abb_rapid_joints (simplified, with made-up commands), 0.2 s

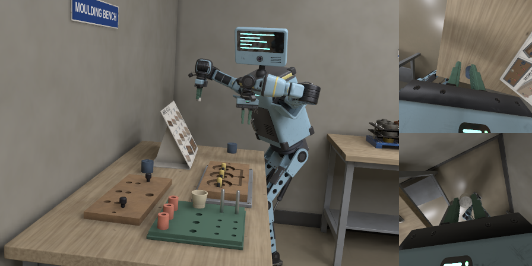R joints 146 60 -97 122 -73 100 -78, 408 -285 216, 6 -8 -100, -64 -77 2, 28. L joints 152 74 -113 112 -77 97 -78, 427 402 172, 0 0 -100, 91 -42 0, 21. Torso joints 408. Base. Camera 1501 2268 519, -39 -90 -19, -92 39 6
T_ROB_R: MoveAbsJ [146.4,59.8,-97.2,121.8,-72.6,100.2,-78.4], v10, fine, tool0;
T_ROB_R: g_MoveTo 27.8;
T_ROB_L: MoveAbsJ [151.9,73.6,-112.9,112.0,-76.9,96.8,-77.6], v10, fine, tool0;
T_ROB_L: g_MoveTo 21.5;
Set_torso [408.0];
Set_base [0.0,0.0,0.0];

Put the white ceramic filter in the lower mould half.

T_ROB_R: MoveAbsJ [146.4,59.6,-97.2,121.8,-72.5,100.3,-78.2], v20, fine, tool0;
T_ROB_R: g_MoveTo 1.0;
T_ROB_L: MoveAbsJ [151.9,73.8,-112.8,112.1,-76.9,96.8,-77.7], v20, fine, tool0;
Set_base [0.1,4.4,0.0];
